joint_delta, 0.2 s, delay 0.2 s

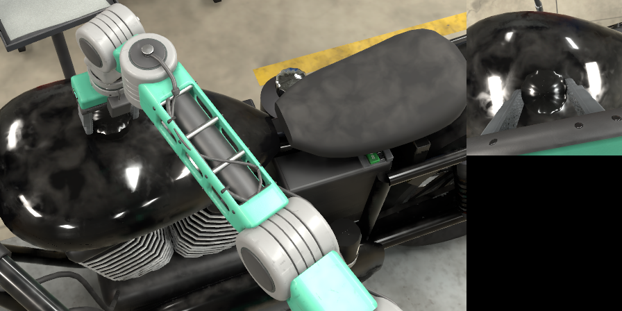R joints -20 67 -4 21 -7 81 20, 744 257 1080, 23 10 -97, 13 -99 -8, 70. Torso joints 571. Camera -17 276 2087, 52 -16 -84, -32 -95 -2

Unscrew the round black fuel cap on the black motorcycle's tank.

R497527496458539518042491
